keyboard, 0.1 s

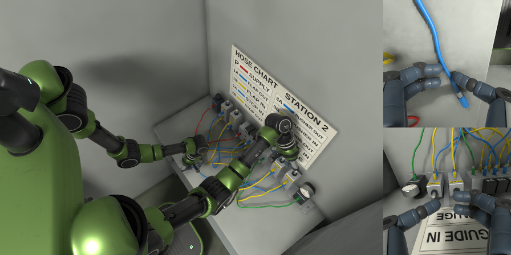R 292 987 420, 7 100 5, -55 0 84, 18, tips 0 -18 130, 12 16 131, -12 17 131. L -117 1274 523, 5 100 2, -90 5 -43, 15, tips 0 16 129, 12 -15 130, -12 -16 130. Base. Camera 1277, -8 85 52, 100 10 0

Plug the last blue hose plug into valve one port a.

R> x1 L> a2 r1 w1 q3 x1
